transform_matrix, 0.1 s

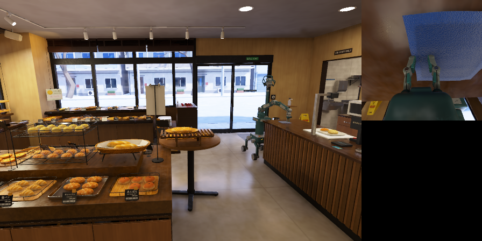R 669 162 875, 1 0 -100, -12 -99 0, 25. Base. Camera 3835 -2100 1606, -98 10 -20, 11 99 -2
matrix: 0.993 -0.122 0.011 0.669 -0.122 -0.993 0.003 0.162 0.010 -0.004 -1.000 0.875; gripper: 0.025
base: 0.000 0.000 0.000

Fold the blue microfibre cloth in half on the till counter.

matrix: 0.993 -0.121 0.009 0.669 -0.122 -0.993 0.003 0.159 0.008 -0.004 -1.000 0.873; gripper: 0.015
